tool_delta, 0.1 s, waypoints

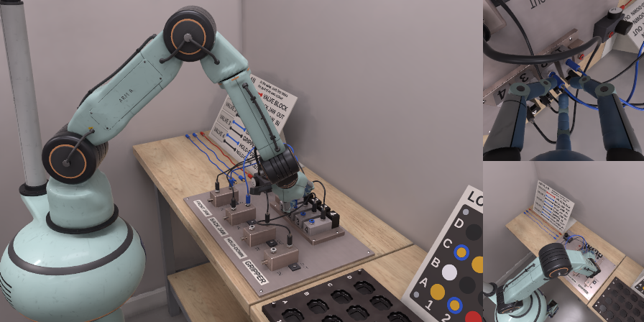R 136 664 1140, 23 72 66, 32 -70 64, 25, tips 0 -21 147, 18 10 147, -18 10 147. Camera 755, -1 44 90, 100 2 0

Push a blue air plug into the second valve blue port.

R500500502513492516500t500499500i500500500m500500500
